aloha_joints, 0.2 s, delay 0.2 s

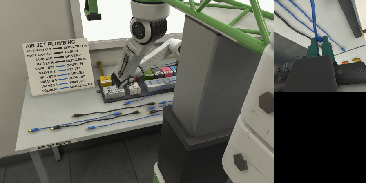R joints -30 31 96 127 -46 -99 -152, 459 -316 98, -16 -34 -93, 89 -45 1, 12. Torso joints 486. Base. Camera -425 304 755, 77 -27 -57, -32 -95 2
[-0.523, 0.532, 1.667, 2.214, -0.801, -1.730, -2.651, 0.13, 0.486, 0.000, 0.000, 0.000]

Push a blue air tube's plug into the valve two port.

[-0.192, 0.853, 1.654, 2.209, -0.908, -1.934, -2.703, 0.00, 0.486, 0.000, 0.000, 0.000]
